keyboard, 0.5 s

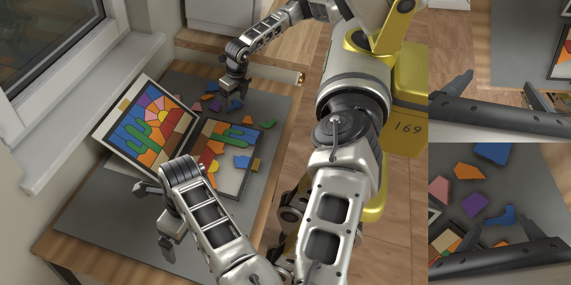R 72 798 893, -1 100 0, 72 0 70, 82. L -55 669 333, -1 100 0, 50 0 87, 110. Base. Camera 839, 0 75 66, 100 0 0

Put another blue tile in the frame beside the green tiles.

R> f9
